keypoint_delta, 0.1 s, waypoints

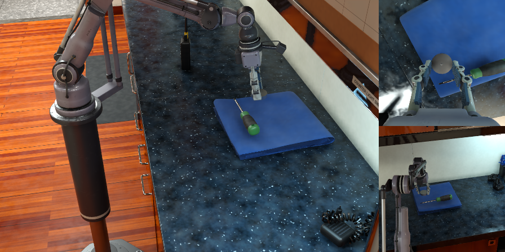R 197 713 1204, 20 98 -3, -17 1 -98, 47. Camera 798, -1 57 82, 100 2 0

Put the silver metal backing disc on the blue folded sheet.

R506526488501501489504500509
